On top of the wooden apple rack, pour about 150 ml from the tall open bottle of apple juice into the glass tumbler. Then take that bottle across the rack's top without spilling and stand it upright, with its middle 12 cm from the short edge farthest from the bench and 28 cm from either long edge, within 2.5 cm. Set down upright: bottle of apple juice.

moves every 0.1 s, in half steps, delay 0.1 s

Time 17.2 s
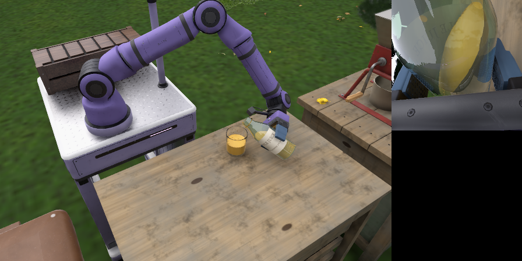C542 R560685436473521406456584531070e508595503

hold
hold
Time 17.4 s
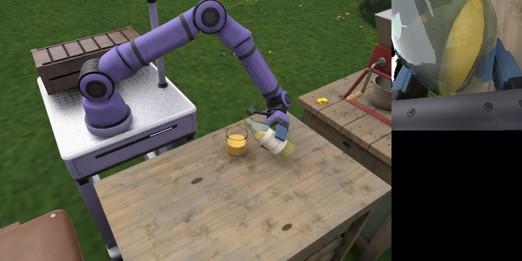C542 R560685436473521406456584531070e508595503

hold
hold
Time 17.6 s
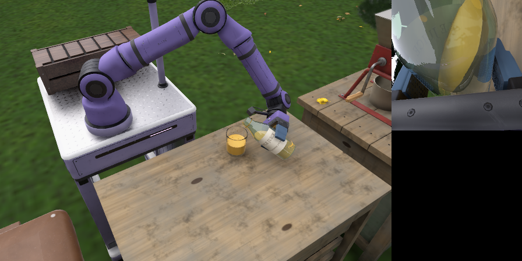C542 R560685436473521406456584531070e508595503

hold
R502484498
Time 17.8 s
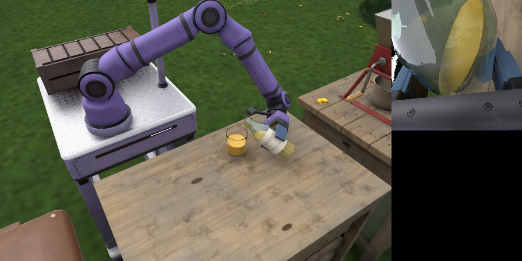C542 R560685436473521406456584531070e508595503

R508470494500500502500
R508450482502498508500
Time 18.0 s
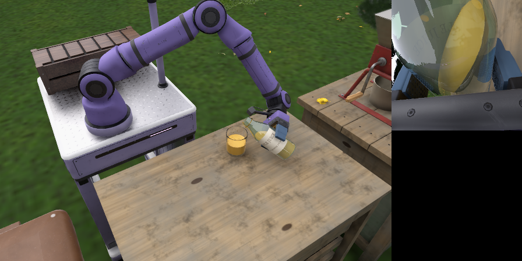C542 R561682435473521406455584531070e508594503

R504434472504496516500
R484430462508496526500
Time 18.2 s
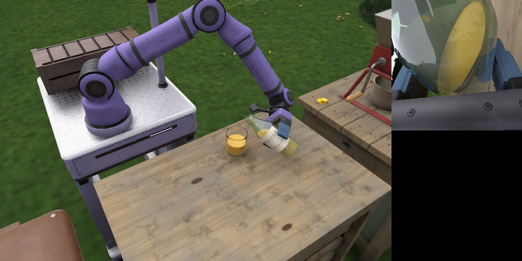C542 R562678433473521406452582532070e506590500

R464442458510494532500
R450454455508494534500
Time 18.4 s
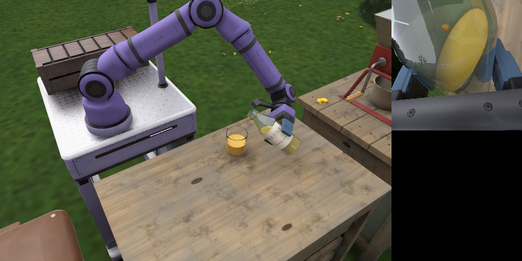C542 R559670428473521406440572534070e503584497

R444464457508494534500
R436472457508494536500
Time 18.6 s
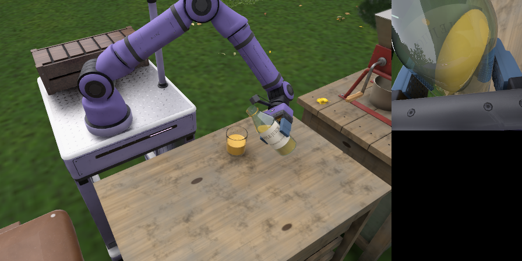C542 R553666423472521406430563535070e500580495

R432478457510494536500
R428482455508494534500
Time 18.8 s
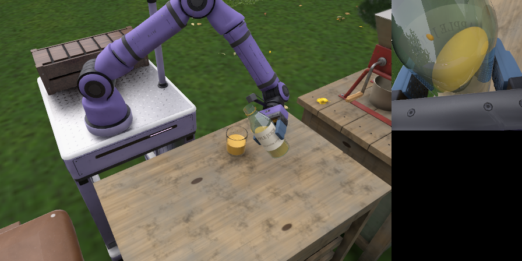C542 R545664418471520406421551535070e497575492

R424484455508494534500
R418486453508494536500
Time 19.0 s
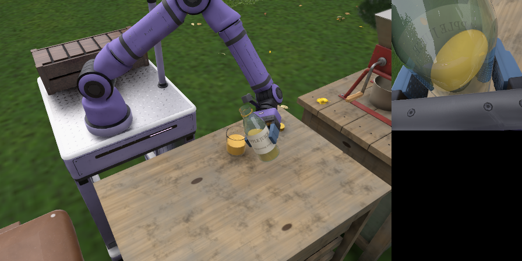C542 R540663414471520406416542535070e494571489

R415490451508494534500
R411494449508494532500
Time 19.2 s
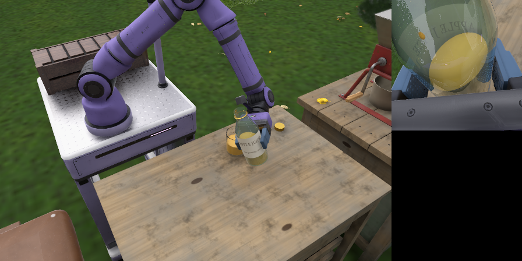C542 R528662408471519406409526533070e492568487

R407496445508494530500
R407500445506494528500
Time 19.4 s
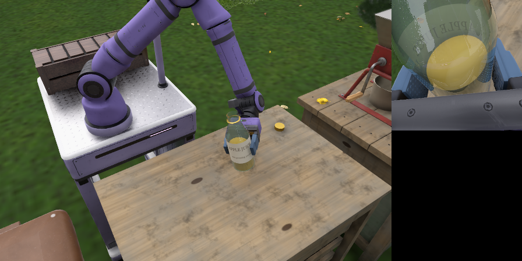C542 R518663402471518406406514532070e489565483

R407504447504496522500
R405508447502496516500
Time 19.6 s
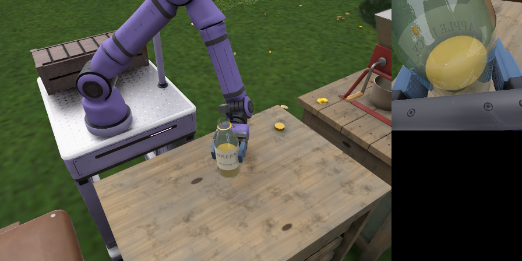C542 R508663396471518406405505530070e487564480

R405510445502496510500
R409512447
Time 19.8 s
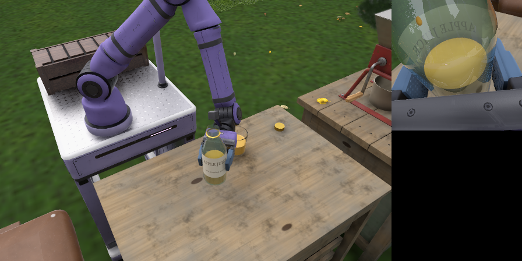C542 R498665390472517406404501529070e486563477

R407516447500498500500
R409520447
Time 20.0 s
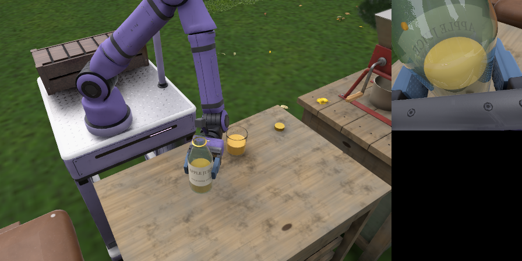C542 R488667384473517405404500528070e486564472

R411524447500498500500
R413530447
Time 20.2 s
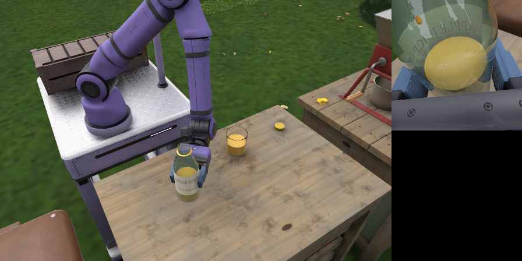C542 R478670378473518405404500527070e487566467

R417538449498498500500
R426550455
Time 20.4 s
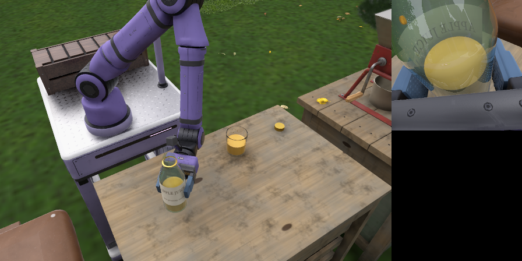C542 R469674372474517405404500526070e489570460

R438560465500498500500
R460558480
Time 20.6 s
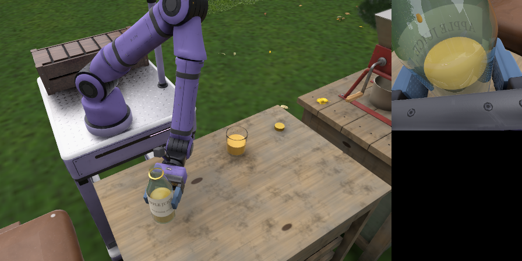C542 R464679369474517405403500526070e491576452

R480548492
R496532498
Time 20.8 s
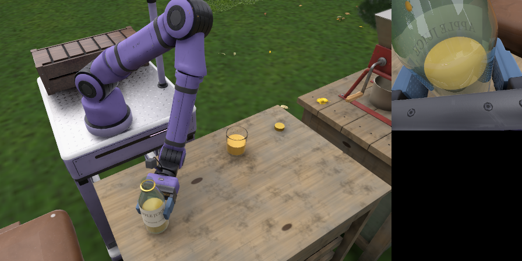C542 R460686367475517405403500525070e494582448

R498518502
R500506504
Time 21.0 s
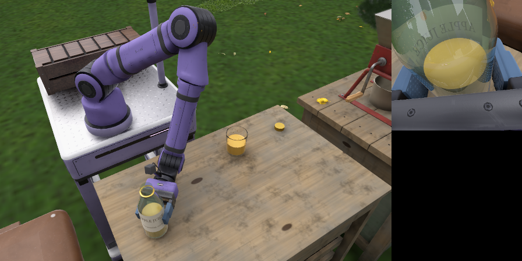C542 R460689367475517405403500526070e495584447

hold
hold
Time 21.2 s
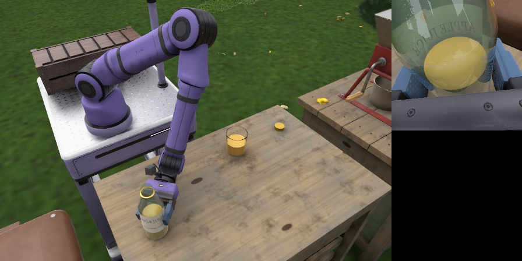C542 R460689367475517405403500526070e495584447

R498506502500500500524
hold
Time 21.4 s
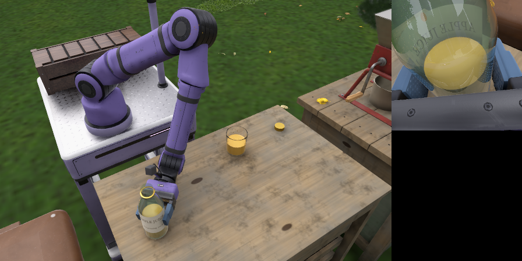C542 R460689367475517405403500526070e495584447

hold
R498506504
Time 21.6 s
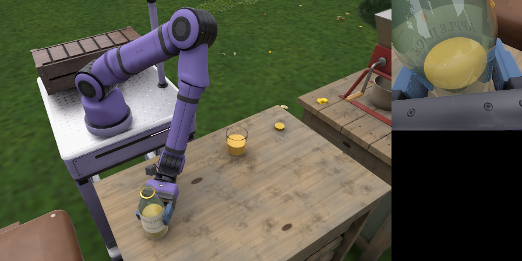C542 R460689367475517405403500526070e495584447

hold
hold
